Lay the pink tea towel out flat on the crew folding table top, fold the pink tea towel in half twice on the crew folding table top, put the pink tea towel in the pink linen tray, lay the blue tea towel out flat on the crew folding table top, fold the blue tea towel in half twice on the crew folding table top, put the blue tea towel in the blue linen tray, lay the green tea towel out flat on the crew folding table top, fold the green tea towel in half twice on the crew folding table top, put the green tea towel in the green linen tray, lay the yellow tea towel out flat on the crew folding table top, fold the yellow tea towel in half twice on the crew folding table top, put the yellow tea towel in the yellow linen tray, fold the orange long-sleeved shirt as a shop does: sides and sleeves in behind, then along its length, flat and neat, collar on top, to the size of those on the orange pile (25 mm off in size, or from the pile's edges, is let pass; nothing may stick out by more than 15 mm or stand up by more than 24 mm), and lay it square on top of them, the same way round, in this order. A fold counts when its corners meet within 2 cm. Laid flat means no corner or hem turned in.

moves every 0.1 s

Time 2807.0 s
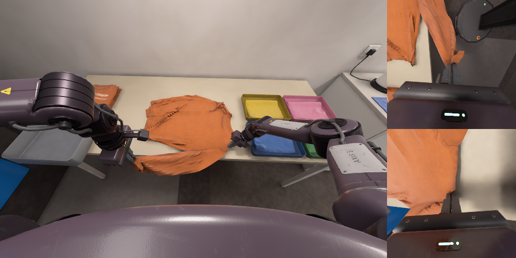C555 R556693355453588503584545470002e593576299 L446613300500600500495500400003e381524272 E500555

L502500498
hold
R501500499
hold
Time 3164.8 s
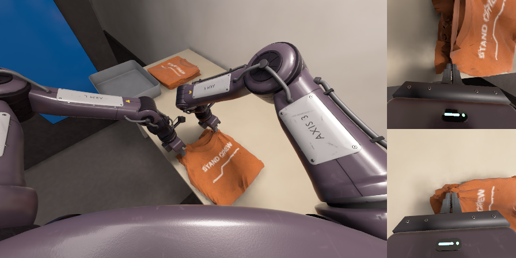C555 R528646356546589506562473426003e539539313 L488648322537592488561466428002e405544304 E500555

R499503502
L499502501
R499501501500500499500
hold
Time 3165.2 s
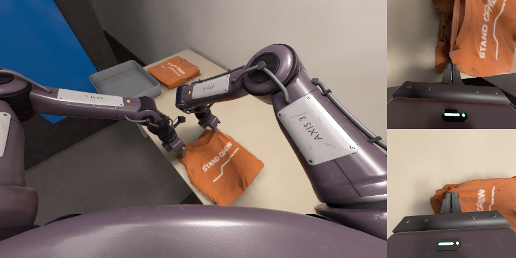C555 R528646356546588506562473426003e538539313 L488648322537592488561466428002e405544304 E500555

hold
hold
R499502501
R498503501 L498501501
R496505503499500499500 L497502502
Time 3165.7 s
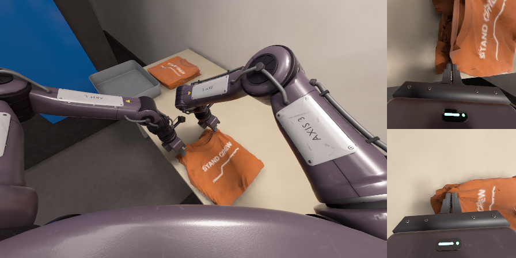C555 R528646356547588506561472426003e538540313 L488648323537592488561466428002e405544304 E500555

R494507504e492512499 L497502502
R493509505499499499500e493516499 L496503502e501499500
R492510506500499498500e491517498 L496502503e501496501
R493510505e490517499 L496501503
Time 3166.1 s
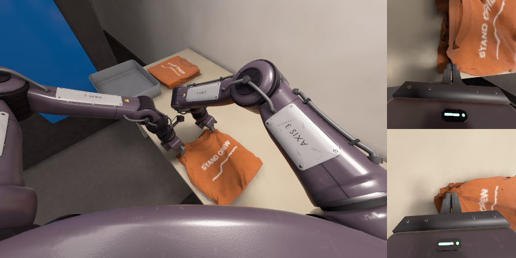C555 R525650358549587505561470427003e534546312 L487649323537592488561466428002e405544304 E500555

R494508504500500499500e492515497 L496502502e499499498
R495506503500500499500e495511498
R496504502e498508500 L498502501
hold
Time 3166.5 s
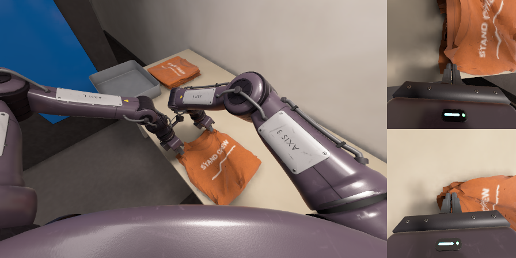C555 R524651359550587505561469427003e531552311 L486649324537592488561466428002e404543304 E500555

hold
R499502501 L499501500
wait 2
R499502501500500500514
R499502501500500500507
hold
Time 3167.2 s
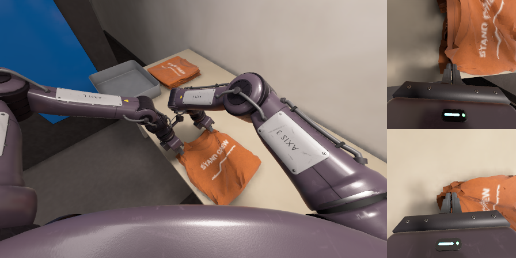C555 R524652359549587505561469427003e531552311 L486649324537592488561466428002e404543304 E500555

hold
hold
hold
R499501500500500500510
hold
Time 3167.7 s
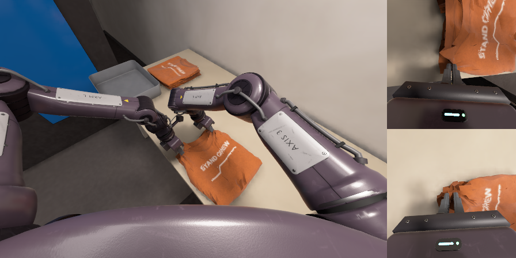C555 R524652359549587505561469427010e531552311 L486649324537592488561466428002e404543304 E500555

hold
hold
hold
hold
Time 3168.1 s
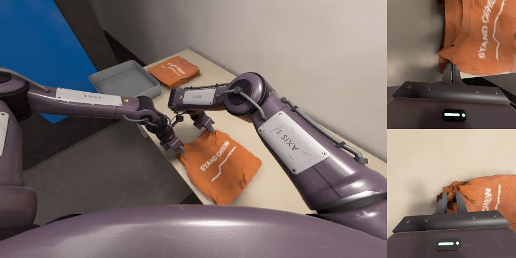C555 R524652359549587505561469427020e531552311 L486649324537592488561466428002e404543304 E500555

hold
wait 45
R500499501500500501500
R500496502501500502500
R501492502503500503500
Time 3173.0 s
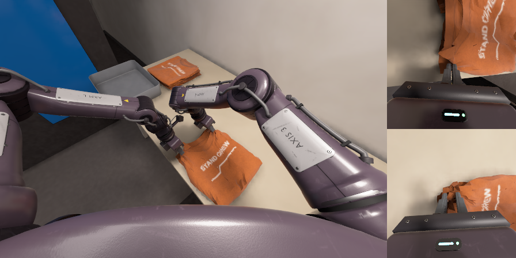C555 R524651359548588505561471427020e533550312 L486649324537592488561466428002e404543304 E500555

R501489502504500504500
R500487502504500506500
R501486501504501506500
R505484499504501506500
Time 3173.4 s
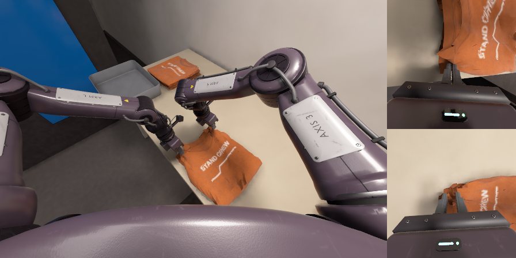C555 R525644360540591511563482424020e543542314 L486649324537592488561466428002e404543304 E500555

R509484496504500507500
R515483492503500507500
R521483488501500507500
R524484487500501507500
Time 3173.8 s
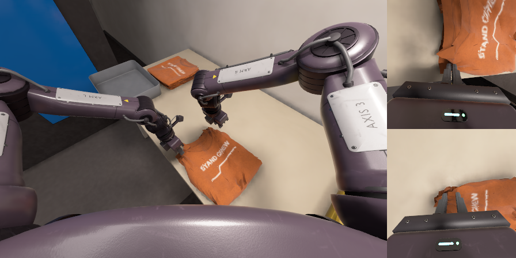C555 R533636356530594515564492424020e561532313 L486649324537592488561466428002e404543304 E500555

R526485486500501506500e546480488
R526484485500500506500e545481484
R526483485500500506500e546484480
R527486483499501506500e545489478
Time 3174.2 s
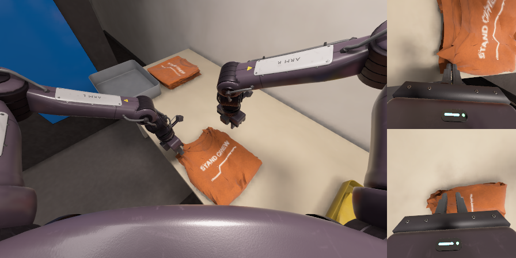C555 R545628349521597516564498423020e580524307 L486648324537592488561466428002e404543304 E500555

R528490480499500505500
R530495477499500503500
R531498475498500502500
R532499475497500502500
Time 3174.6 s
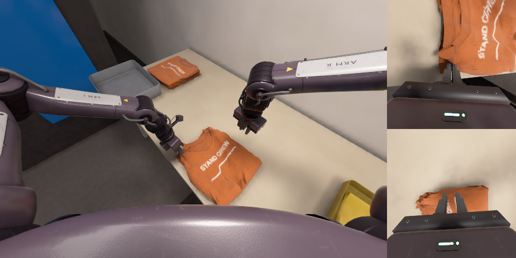C555 R558625339516598514564501424020e598522296 L486648324537592488561466428002e404543304 E500555

R533498475497500502500
R532498474498500502500
R531498474498500502500e536514462
R530498476498500502500e533518461
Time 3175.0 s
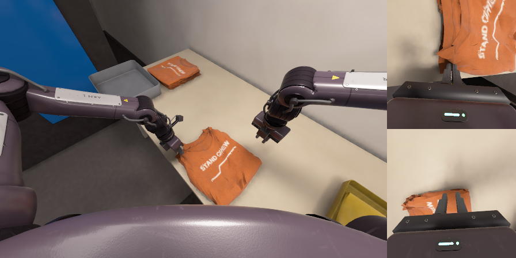C555 R572624327512599511564501424020e615526281 L486649324537592488561466428002e404543304 E500555

R526499479498501501500
R518500485
R509501492499500500500
R503501498
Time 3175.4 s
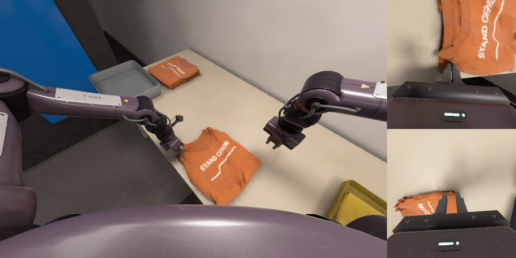C555 R580624321511599509564500423020e622531270 L486649324537592488561466428002e404543304 E500555

R500501501499500500500
hold
hold
L500500500
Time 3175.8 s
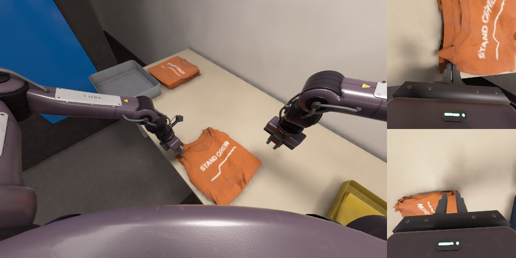C555 R580624321511599509564500423020e623531270 L486649324537592488561466428002e404543304 E500555

L501497500
L503493500500501502500
L504490500501501503500
L506488500501501503500
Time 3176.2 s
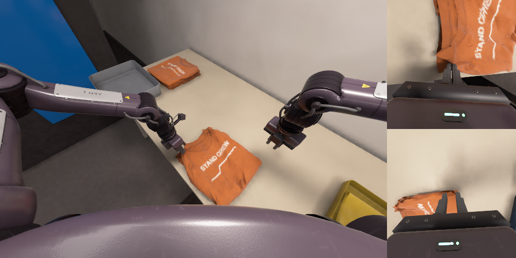C555 R580624321511599509564500423020e622531270 L488645324534593489561469427002e405541305 E500555

L506487500501500503500
L507487500501500504500
L506487500501501504500
L506487500500501503500
